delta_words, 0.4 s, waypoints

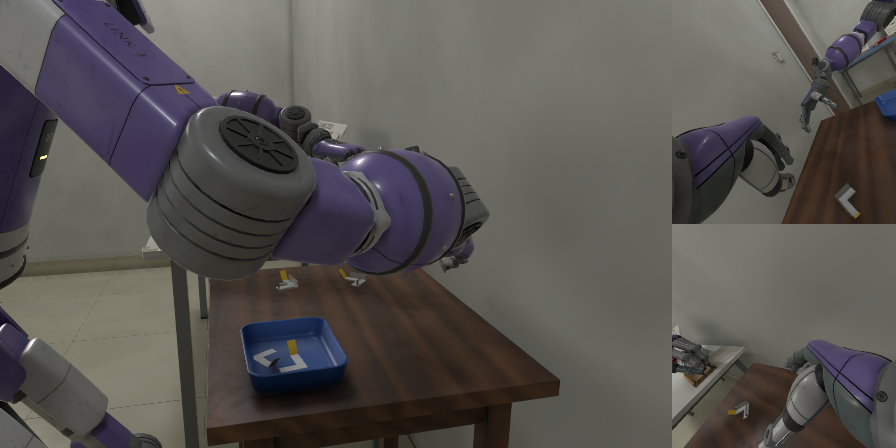R 117 217 759, -48 54 69, 86 12 50, 96, tips 16 -12 123, 21 105 124, 5 107 125, -15 108 122. L 38 179 982, 33 90 -30, -67 45 60, 11, tips 15 -34 124, 24 -60 125, 7 -60 125, -10 -41 66. Base. Camera 331, 0 23 97, 100 0 0

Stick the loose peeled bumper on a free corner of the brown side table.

R left 14 down 8 away 6 tipaway 2 ccw 3 tipleft 1 close 8t500500500i500500501m485486501r522506494 L open 1t500500500i500500500m500501500r500500500 B501500500
